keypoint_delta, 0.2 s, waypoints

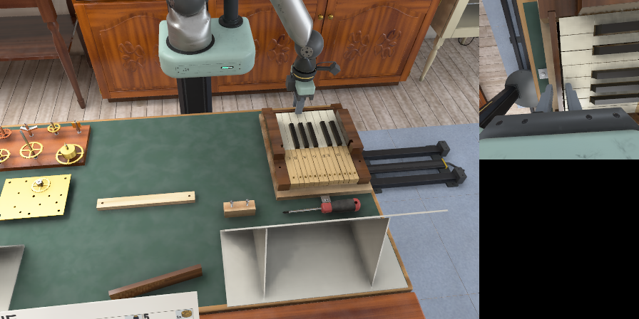R 198 832 920, 0 100 1, 12 1 -99, 23. Base. Camera 891, 2 76 65, 100 -2 0

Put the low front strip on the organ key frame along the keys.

R500500500501499495499499504 B500500500
